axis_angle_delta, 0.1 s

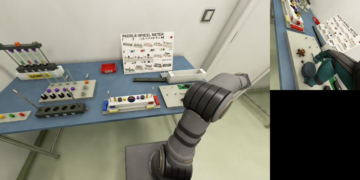R 365 -261 52, 0 0 -100, 85 52 0, 55, tips 12 5 104, 20 73 105, 6 73 105. Base. Head -7 47. Camera 18 149 529, 68 -8 -73, -12 -99 0

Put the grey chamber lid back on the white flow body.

position: 0.0 0.1 -1.0; gripper: 5.6; thumb: 0.0 0.0 0.0; index: 0.0 0.0 0.0; middle: 0.0 0.0 0.0
base: 0.0 0.0 0.0
